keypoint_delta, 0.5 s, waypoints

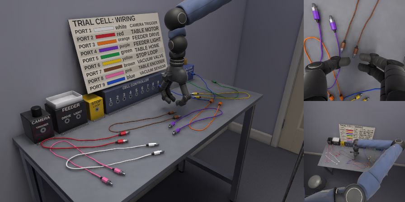R 104 452 975, -1 100 1, -69 -1 72, 19, tips 0 -21 159, 15 20 160, -15 20 160. Camera 505, 0 41 91, 100 0 0

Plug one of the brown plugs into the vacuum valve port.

R450545476498499504506499495t500503500i500497499m500497500
